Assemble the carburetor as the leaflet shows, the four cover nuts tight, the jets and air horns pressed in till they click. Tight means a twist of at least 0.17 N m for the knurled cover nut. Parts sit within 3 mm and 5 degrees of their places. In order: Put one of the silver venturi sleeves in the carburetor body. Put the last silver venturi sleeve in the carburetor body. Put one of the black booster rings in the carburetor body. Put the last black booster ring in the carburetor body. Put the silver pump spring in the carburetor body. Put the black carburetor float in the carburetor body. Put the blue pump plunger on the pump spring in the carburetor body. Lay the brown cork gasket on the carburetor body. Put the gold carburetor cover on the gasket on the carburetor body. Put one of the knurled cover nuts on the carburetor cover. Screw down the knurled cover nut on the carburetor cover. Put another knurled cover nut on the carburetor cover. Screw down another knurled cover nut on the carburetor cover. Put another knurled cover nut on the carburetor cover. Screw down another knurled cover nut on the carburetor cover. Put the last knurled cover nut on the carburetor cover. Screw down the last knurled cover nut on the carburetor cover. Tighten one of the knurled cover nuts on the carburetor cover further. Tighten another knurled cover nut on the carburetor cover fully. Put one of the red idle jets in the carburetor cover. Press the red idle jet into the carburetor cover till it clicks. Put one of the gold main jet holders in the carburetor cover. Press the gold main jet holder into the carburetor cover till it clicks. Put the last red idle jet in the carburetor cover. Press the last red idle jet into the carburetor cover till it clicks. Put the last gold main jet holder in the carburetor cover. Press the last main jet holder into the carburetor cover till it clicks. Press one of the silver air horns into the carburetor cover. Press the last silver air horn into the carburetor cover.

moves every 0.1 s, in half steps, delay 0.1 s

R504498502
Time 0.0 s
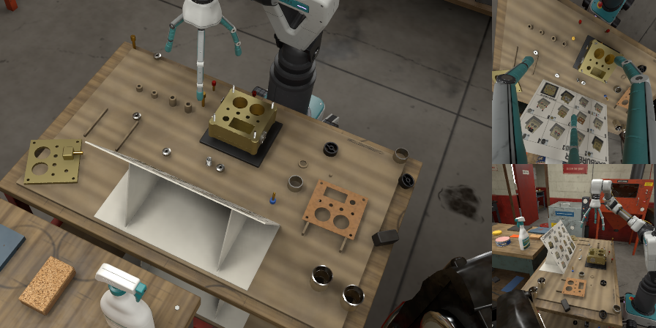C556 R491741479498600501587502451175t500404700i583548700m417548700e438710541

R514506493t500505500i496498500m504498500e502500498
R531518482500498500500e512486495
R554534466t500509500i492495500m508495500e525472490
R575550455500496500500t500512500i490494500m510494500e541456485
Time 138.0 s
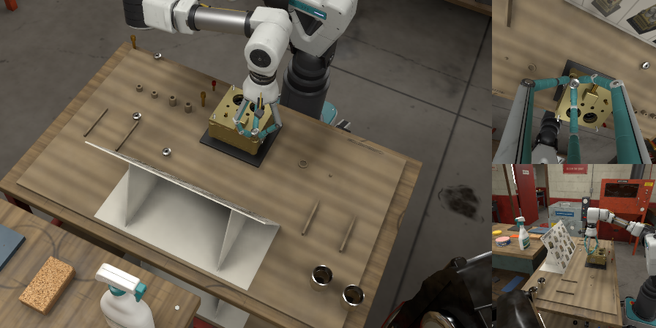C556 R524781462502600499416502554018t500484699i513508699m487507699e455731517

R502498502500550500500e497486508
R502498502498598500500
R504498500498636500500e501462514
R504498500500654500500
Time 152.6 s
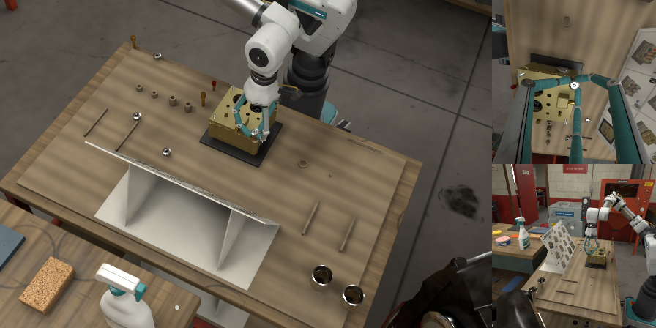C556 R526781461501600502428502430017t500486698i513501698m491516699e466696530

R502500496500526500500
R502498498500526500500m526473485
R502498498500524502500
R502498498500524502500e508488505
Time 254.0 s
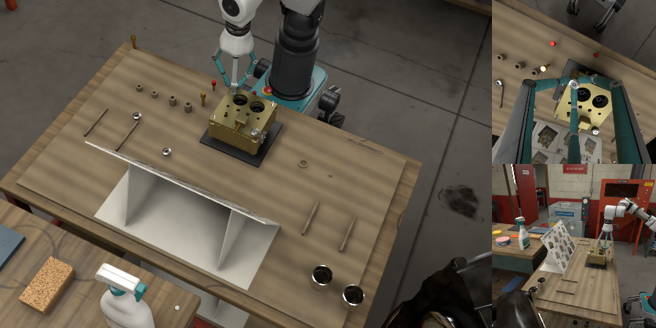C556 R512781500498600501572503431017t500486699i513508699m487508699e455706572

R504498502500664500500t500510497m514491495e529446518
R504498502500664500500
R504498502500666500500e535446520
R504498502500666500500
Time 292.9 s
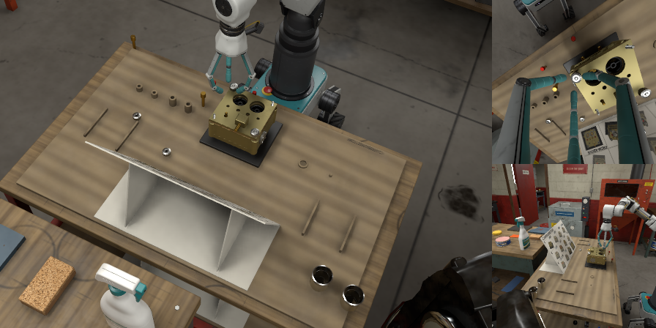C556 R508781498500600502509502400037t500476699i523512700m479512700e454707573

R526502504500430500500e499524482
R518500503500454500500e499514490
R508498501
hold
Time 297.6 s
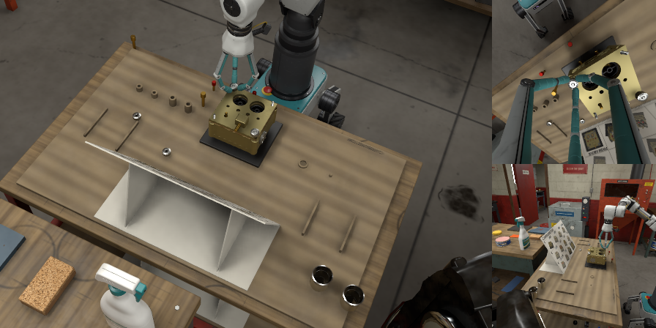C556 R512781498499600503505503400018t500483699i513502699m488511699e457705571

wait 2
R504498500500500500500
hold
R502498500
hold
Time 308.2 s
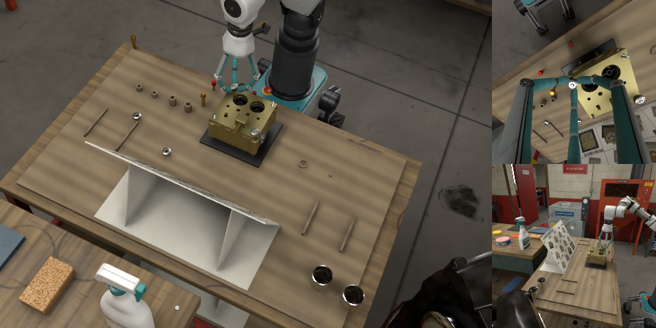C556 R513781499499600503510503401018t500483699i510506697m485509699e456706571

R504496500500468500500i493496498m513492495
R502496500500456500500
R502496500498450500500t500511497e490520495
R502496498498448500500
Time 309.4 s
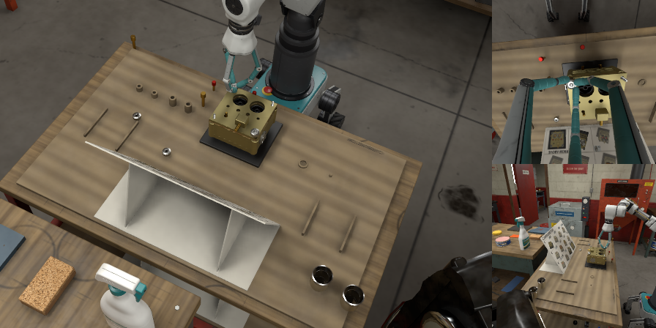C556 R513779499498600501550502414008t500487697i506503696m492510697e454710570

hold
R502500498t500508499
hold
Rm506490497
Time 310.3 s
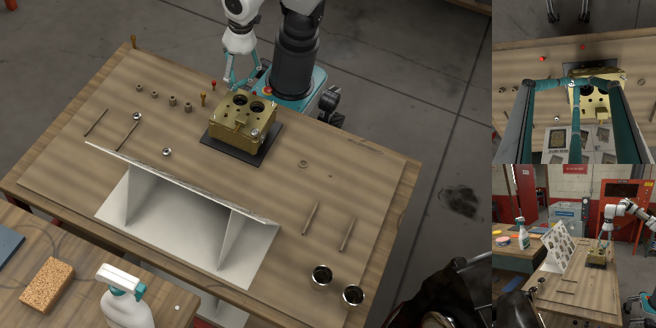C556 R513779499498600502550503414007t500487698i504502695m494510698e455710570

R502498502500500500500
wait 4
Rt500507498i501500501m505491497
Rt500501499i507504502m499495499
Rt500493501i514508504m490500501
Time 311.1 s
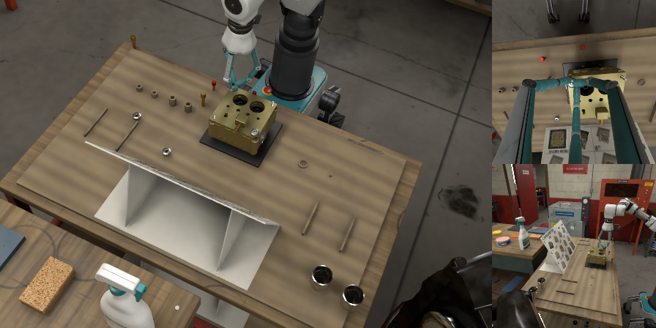C556 R513779499498600502550503414008t500487698i505502696m493511698e454709570

Rt500490502i516509504m487502502
Rt500489502m487502502
Rt500495501m494501501
Rt500499500
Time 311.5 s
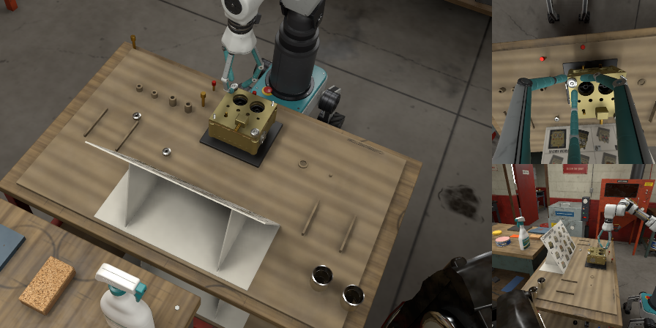C556 R513779499498600502550503414034t500476700i520511699m479512700e454709570

R504498500
Rm501500500
R502500498
R500498498498496500500
R496492500498486500500
R496486502498482500500
hold
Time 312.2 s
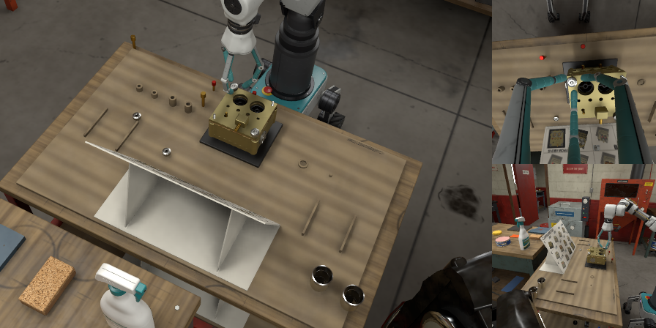C556 R512779499498600502554502416034t500476700i520511699m480512700e454710571

R500492502500492500500
hold
hold
hold
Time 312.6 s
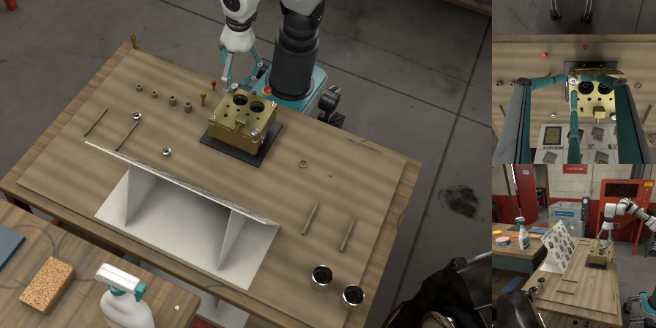C556 R512777499498600501558502418034t500476700i520511699m480512700e454710571

R500502500i501501500m499500500
R496506498t500499500i502501500m498501500
R494510496
R494510496
R496510498
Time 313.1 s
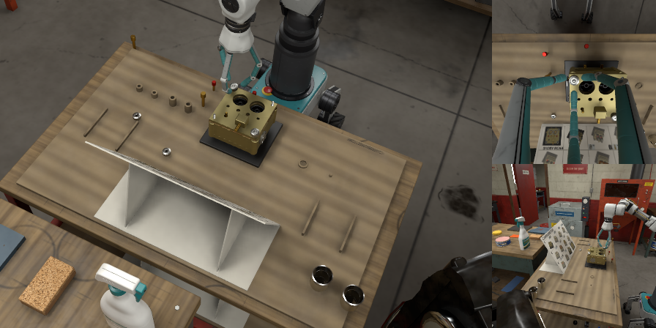C556 R511779499498600501558502418037t500475700i522512700m478513700e453711571

R498510500
R500510500
R502508502
hold
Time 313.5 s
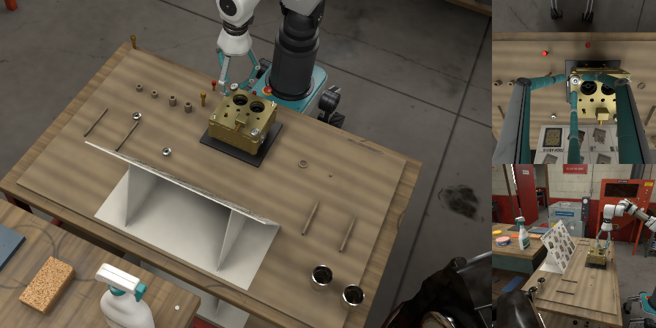C556 R510781498498600501558502418037t500475700i522512700m478513700e452712571

R504502502
hold
hold
hold
hold
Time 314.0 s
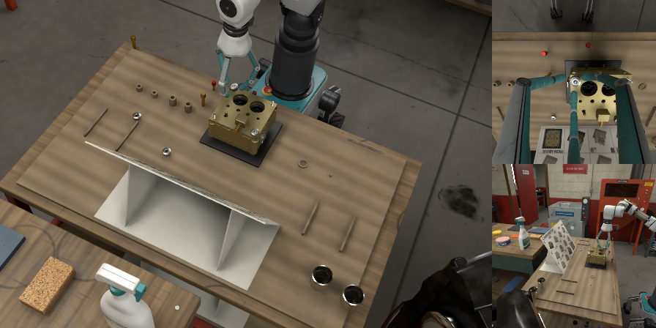C556 R511781498498600501558502418037t500475700i522512700m478513700e452712570

Rt500507500i495497500m505497500
Rt500512500i490495500m510494500
Rt500511500i489494500m511494500
Ri500500499m505497500
Rt500504498i496497498m502499499
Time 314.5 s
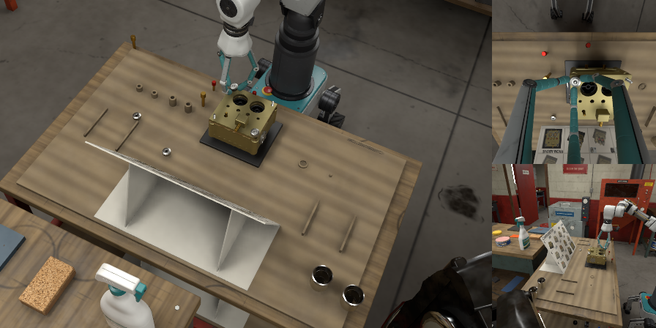C556 R511781499498600501558502418020t500484701i517511701m489507700e452712570

Rt500508497i490494496m505497497
Rt500510496i486491496m509495496
hold
Ri487491496
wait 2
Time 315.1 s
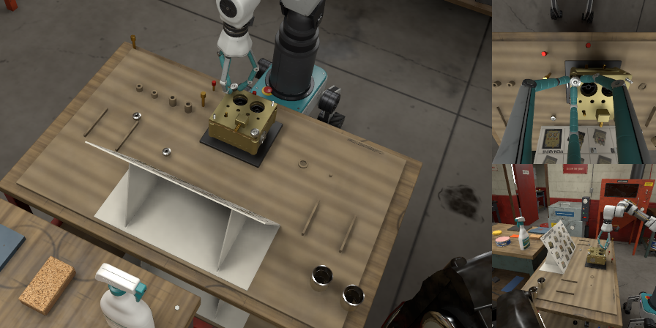C556 R511781499498600501558502418019t500485700i516512700m489506699e452712570

R506496502500502500500
R508496503
R512496505500504500500
R514496505500504502500
R516496507500504500500
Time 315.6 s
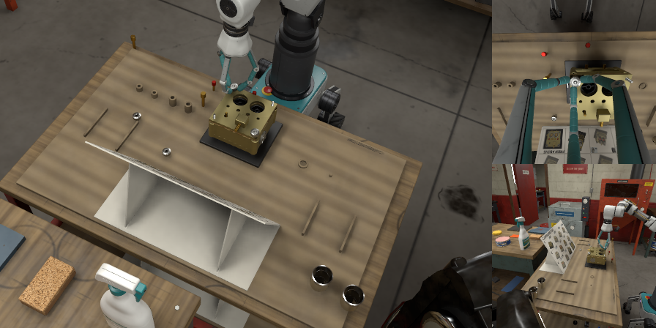C556 R511781499498600501556502417018t500485700i515512700m489505699e453712570

R516496507500504500500
hold
hold
hold
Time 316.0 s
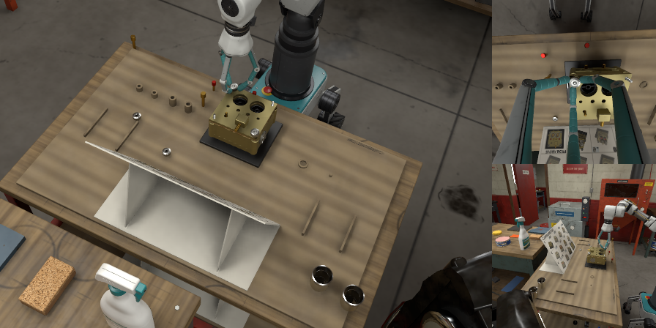C556 R511781499498600501555502416019t500484700i514511700m487505699e453711570

hold
R512498503500506500500t500516495i483487493m517493494
R512498503500514500500t500523492i476483489m526488489
R510498501500522500500t500504500i497495500m504501501
R510498501502524500500t500507498i493493497m508498498e504494502
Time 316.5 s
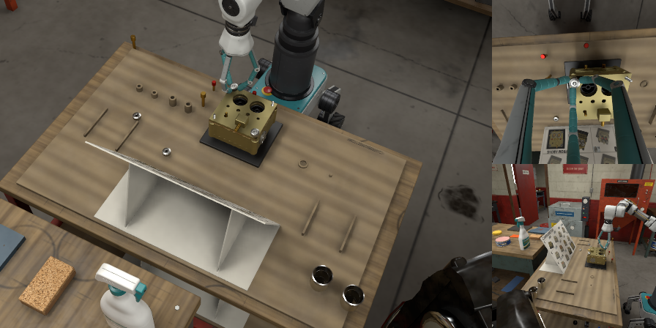C556 R511781499498600501551502414019t500484700i513511700m487505699e453711570

R508498501502526498500t500515495i483487493m518492493e502494502
R508500501502526498500t500505499i496495499m504501499e502492504
R508498501500526498500t500510497i490492496m512496496e498496504
R508498501500524500500t500518494i481486492m521490492
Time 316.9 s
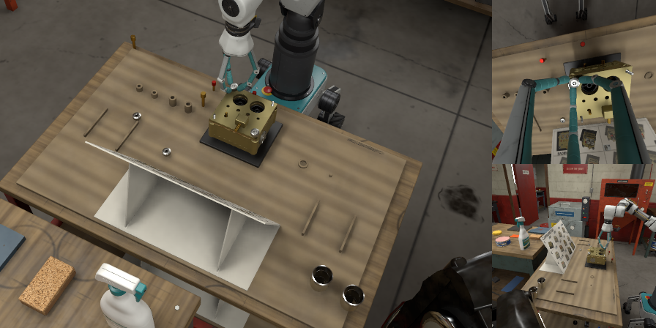C556 R511781499498600502539502408019t500483700i514510700m487506700e454709571

R508500501500518500500t500524490i473482487m528485487
Ri473483487
hold
R508498501
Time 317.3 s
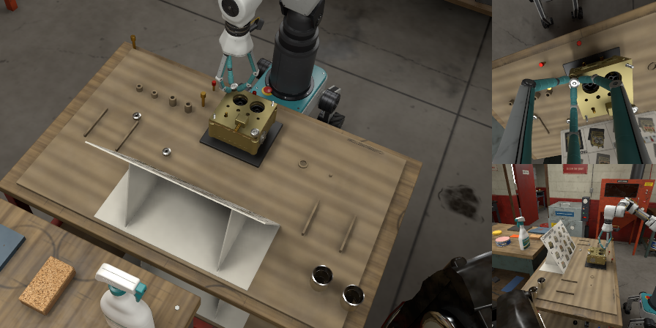C556 R511781499498600502530502405018t500484699i513509700m488507699e454709571

hold
hold
R508498501500506500500
R508498501500512500500
R506498502500516500500t500523492
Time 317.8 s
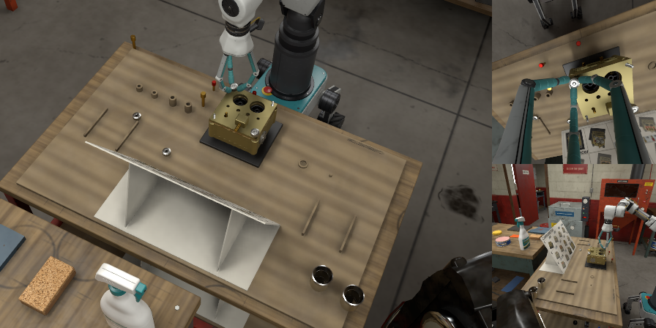C556 R511781499498600502528502404018t500484699i513509699m487507700e454708571

R506498502500518500500
R506500502500518500500
R506500502500518500500
hold
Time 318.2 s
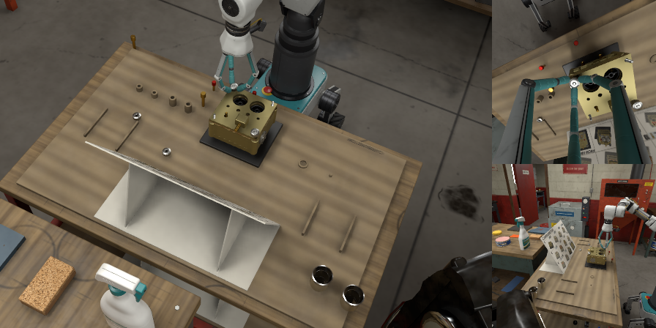C556 R511781499499600502519502402018t500484699i514508699m488508700e454708572

hold
hold
hold
hold
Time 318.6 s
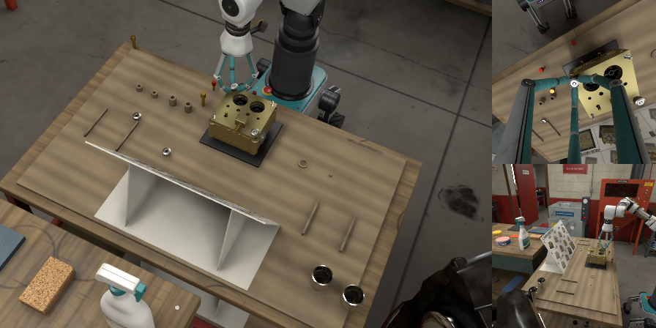C556 R511781499499600502515502401018t500484699i514507699m489509700e454708572

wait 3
R506498502500502500500
R506498502500506500500
R508498501500512500500
R508498501500516500500
R508498499500518500500
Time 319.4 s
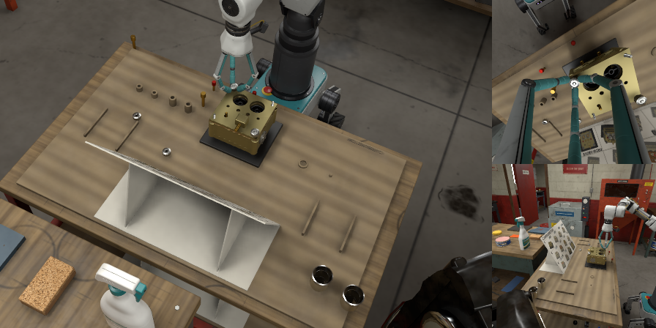C556 R511781499499600502510502401018t500484699i514507699m489509700e455707572

hold
hold
hold
hold
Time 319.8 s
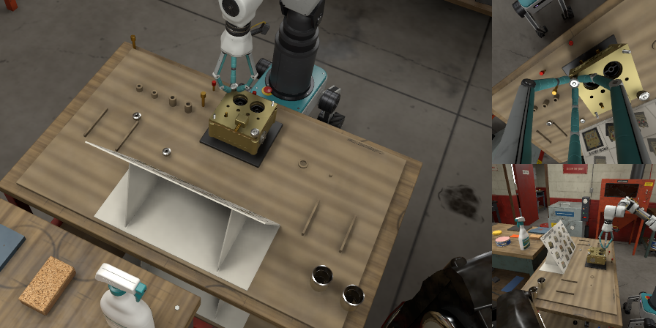C556 R511781499499600502505502400018t500484699i515506699m489510700e455707572

Ri473486488m525482488
Rt500522492i474487489m524483488
R506498502t500521493i475488490m523483489
Ri476488490
Rt500520493m522484490
hold
R504498502i477488490m521484490
hold
Rt500519494
Ri477488491
hold
R504498502500502500500
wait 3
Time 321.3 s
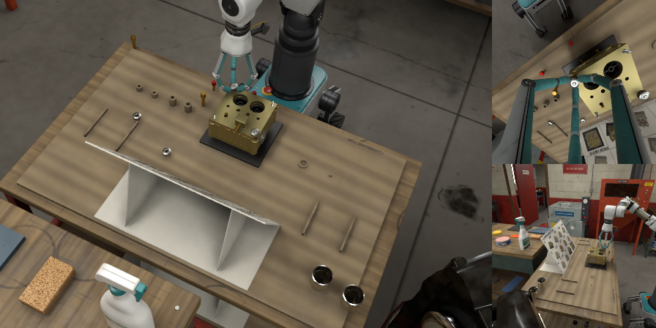C556 R511781499499600502504502400018t500484699i515507700m489510700e455707572

R504498500500506500500
R504498500500520500500
R504498500500532500500
R504498502500538500500
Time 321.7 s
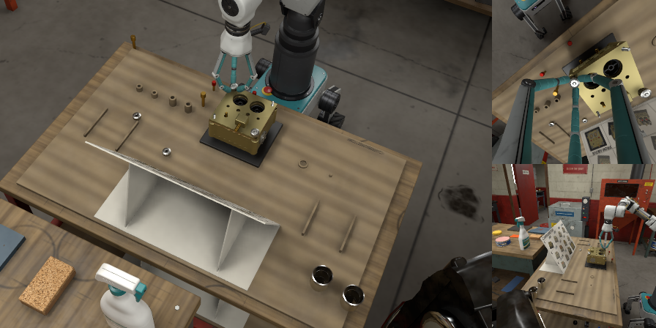C556 R511781499499600502496502400018t500484699i515506700m490510700e455706572

R504498502500542500500
R504498502500542500500
R504498500500544500500
R504498500500542500500
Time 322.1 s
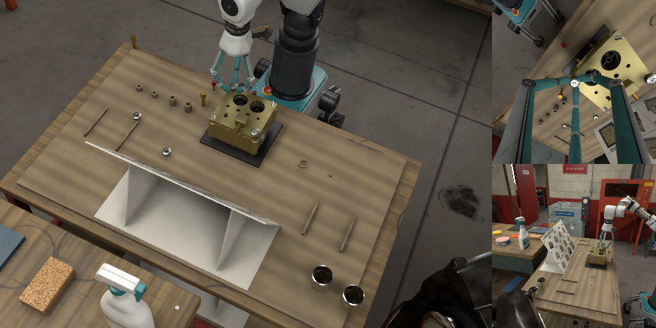C556 R511781499500600502474502403019t500484699i516506700m490511699e455705573

R502498500500544500500
R502498500500544500500
R502498500500544500500
R504498500500544500500
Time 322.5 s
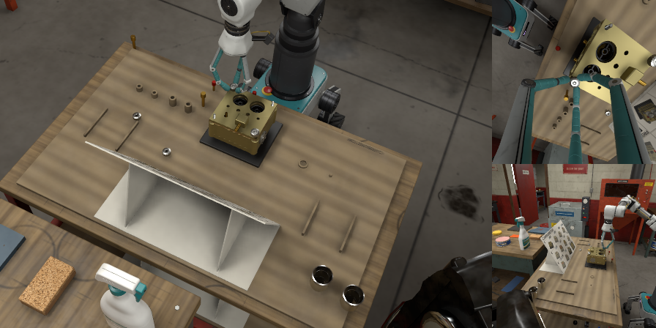C556 R511781499501600503453503412019t500484699i517504700m492512699e456703573

R504498500500536500500
hold
hold
hold
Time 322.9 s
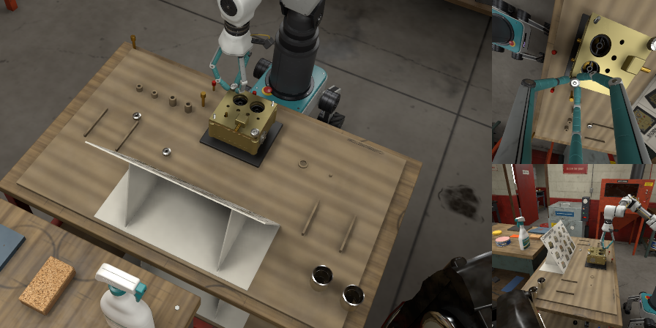C556 R511781499501600503440503420019t500484699i517502700m493513699e457702574

Rm517481491
Ri475493491
Rt500517495i478495493m514483493
Rt500515495i481495493m512484493e477546485
Rt500507498i489500497m503489497e460584475
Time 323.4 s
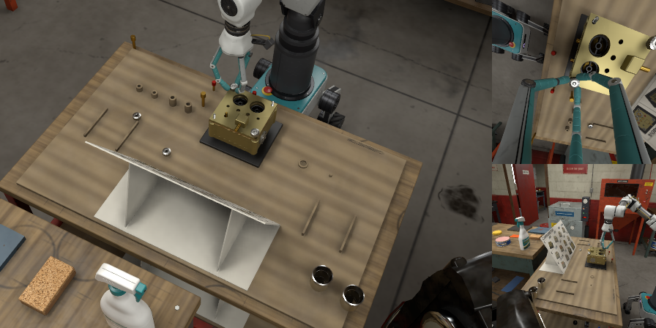C556 R511781499501600502439503420019t500484700i516502700m493513699e456703573

R500498500500502500500t500499499i498505499m494495499
Rt500496500i502507500m491496500
Rt500497500i502508500
Ri502505501
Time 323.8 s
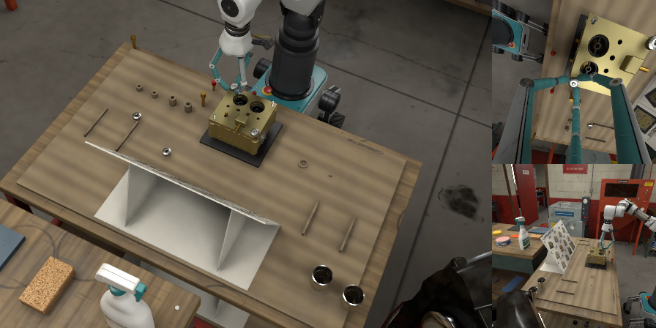C556 R511781498501600502439503421024t500481699i517508699m485510699e452712571

Ri500502500
hold
Ri500499500
Ri500499500
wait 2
Rt500494500i505503500m494504500
hold
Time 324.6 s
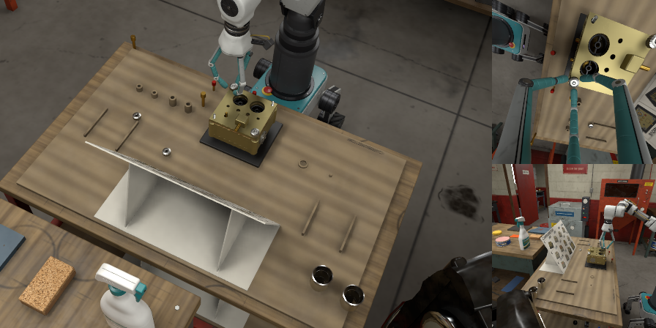C556 R510781499501600502439503421027t500480699i518510699m483510699e452712571

hold
hold
R504498500500482500500t500497500i503502500m497501500
R506498496500454500500
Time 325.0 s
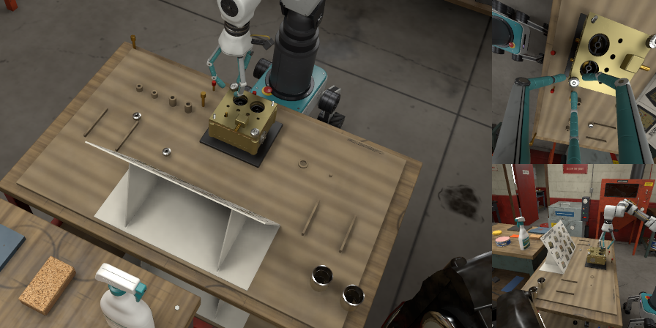C556 R510781499501600502439503421039t500474699i523513700m477513699e452712571

R507498491500426500500t500495500i504502500m496502500
R507498489500408502500
R505498490500400502500t500495500i504502500m496503500e501532480
R505498490498398500500e497532484
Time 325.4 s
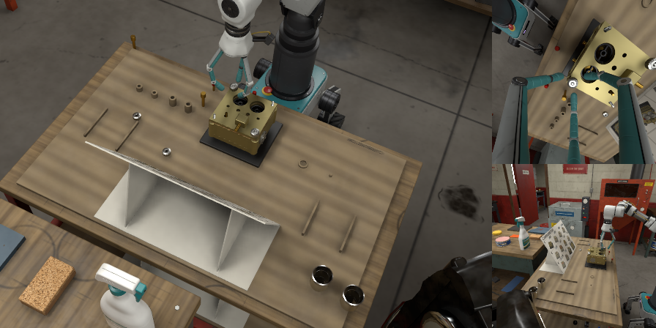C556 R511781497500600503473502404050t500468699i527516700m473515699e452717568

R506498494500414500500e497526488
R506498496500444500500
hold
hold
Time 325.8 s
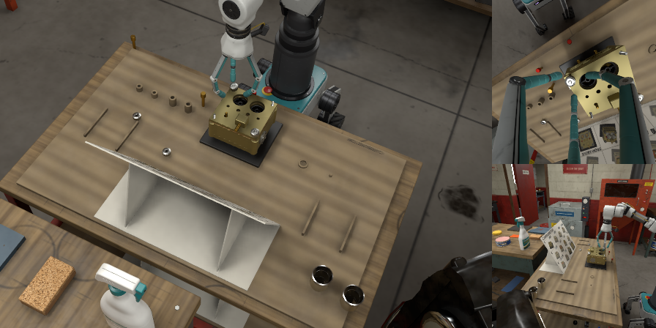C556 R512781496499600502516502401055t500466699i529517700m471517699e452719566

hold
hold
hold
Rt500505500i495497500m504497500
R504496500
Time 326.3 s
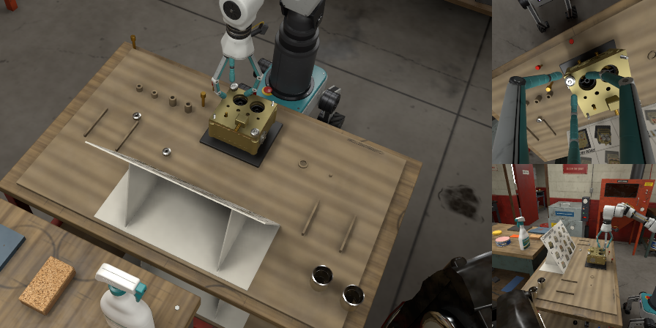C556 R512781496499600502518502402053t500467699i528516700m472517699e452719566

Rt500505500i495497500m504498500
Rt500505500i495497500m504498500
Rt500505500i495497500m504498500
Rt500505500i495497500m504498500
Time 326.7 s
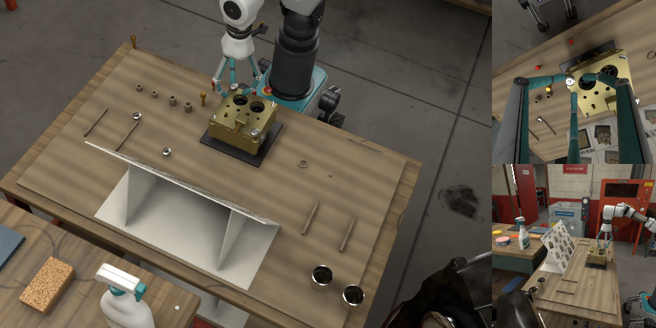C556 R512781496499600502518502402039t500473700i521512700m477513699e452719566

Rt500505500i495497500m504498500
Rt500501500i495498500m504498500
Ri495498500m504498500
Ri496497500m503498500
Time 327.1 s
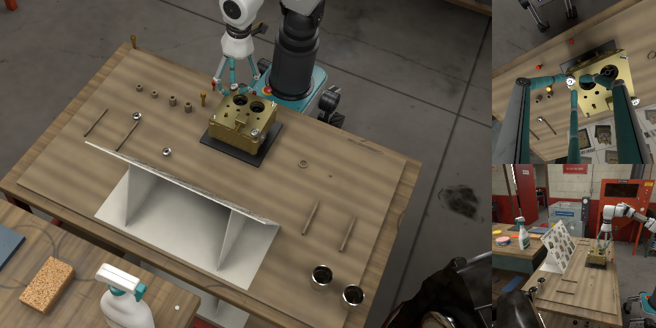C556 R512781496499600502518503402030t500473700i515509700m482511699e452719566

Ri496497500m503498500
Ri496497500m503498500
Ri495498500m503498500
Ri495498500m503498500
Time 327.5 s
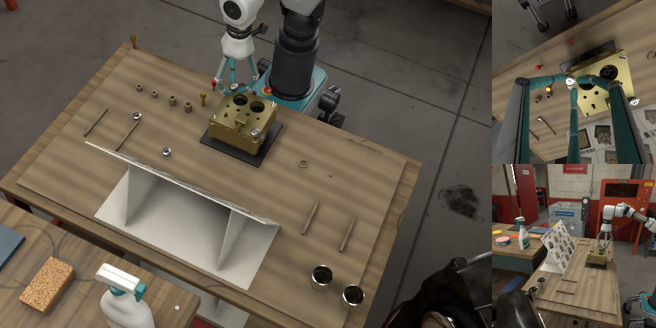C556 R512781496499600502518502402023t500473700i509505700m486508699e452719566

Ri495497500m503498500
Ri496497500m503498500
Ri500499499m503498500
Rm503498500
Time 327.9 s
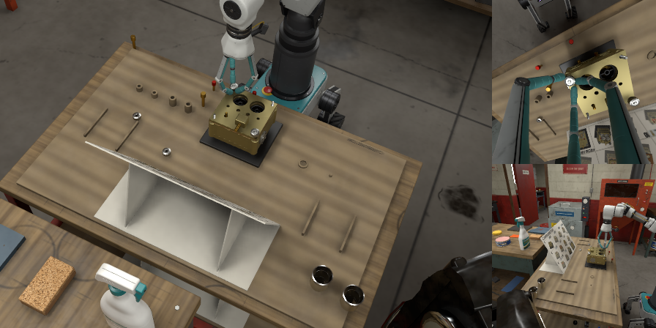C556 R512781496499600502518502402019t500472700i507505700m490506699e452719566

Rm503498500
Rm503498500
Rm504498500
hold
Rm505497500
Rm505496499
Rt500504499i498499500m503497499
Rt500510497i491495496m510494495
Rt500512497i489493495m512492494
hold
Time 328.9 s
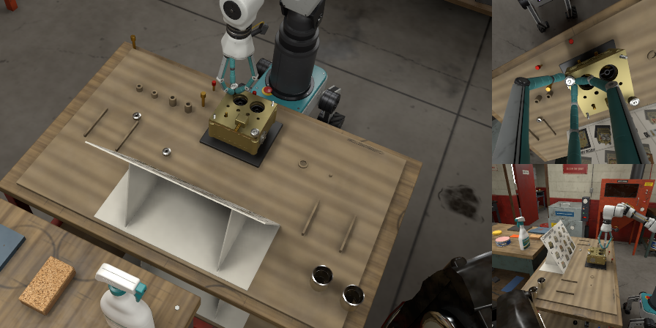C556 R512781496499600502518502402015t500473700i506504699m494505700e452719566

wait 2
Rt500512497i490493496m512492494
Ri489493495m512491494
Rm513491494
Rt500513497i488493495
Ri488492495
Rt500514496i487492494m514490493
Rt500515496i486491493m516489492
Ri485491493
Rt500519495i481489491m520487490
Rt500524492i475485487m526483485
Rt500528491i470483484m531480482
Rt500531489i467481481m534478479
R504496500500502500500t500533488i464479478m537477476
R504496500500510500500t500533488
R504496500500516500500
R504496500500522500500i463479478
